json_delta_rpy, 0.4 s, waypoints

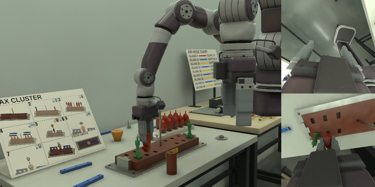R 441 -23 927, 0 0 -100, -66 -75 0, 24. L 240 409 1093, 1 -1 -100, 0 -100 1, 94. Base. Camera 425 1041 1222, 3 -99 -12, -100 -3 -3

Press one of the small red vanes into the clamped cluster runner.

{"right": {"position": {"x": 0.1, "y": -0.5, "z": -9.2}, "grip": 0.00}, "left": {"position": {"x": -0.2, "y": 0.2, "z": -0.1}}}
